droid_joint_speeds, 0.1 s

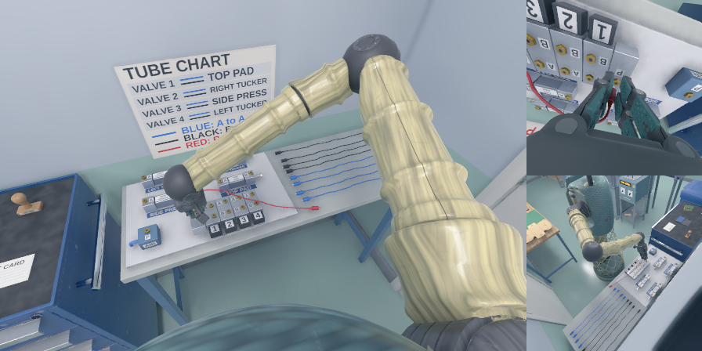R joints 101 23 61 120 -117 -67 103, 639 35 108, 37 0 -93, -3 100 -1, 14. Torso joints 767. Base. Head -18 47. Camera 125 -26 765, 65 -21 -73, -31 -95 0

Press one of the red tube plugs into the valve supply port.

[-0.06, -0.04, -0.05, -0.04, -0.08, 0.03, 0.05, 1.00, 0.000, 0.000, 0.000, 0.00, 0.00, 0.00]
